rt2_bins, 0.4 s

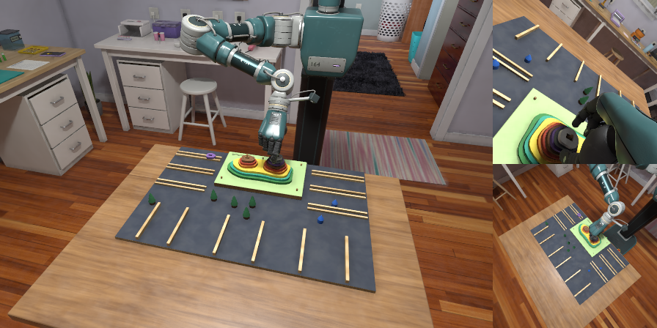R 481 -108 101, 0 0 -100, 100 -8 0, 22, tips 15 21 124, 15 73 125, 7 44 72, -10 39 63, -21 40 56. Camera 1282 -30 667, -78 -17 -60, -21 98 0

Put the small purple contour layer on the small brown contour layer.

0 128 128 133 128 128 128 195 128 128 128 128 128 128 128 128 128 128 128 130 128 127 130
